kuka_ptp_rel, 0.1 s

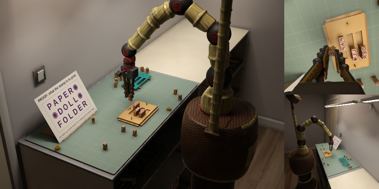R joints -2 6 43 93 -1 38 105, 540 15 1021, 0 -1 -100, -98 22 -1, 15. Torso joints 331. Base. Camera -510 1759 2228, 42 -75 -51, -87 -49 0

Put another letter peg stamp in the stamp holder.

PTP_REL {A1 -0.84, A2 -0.88, A3 0.45, A4 1.18, A5 0.72, A6 -0.80, A7 -2.79}
GRIP(9.5)
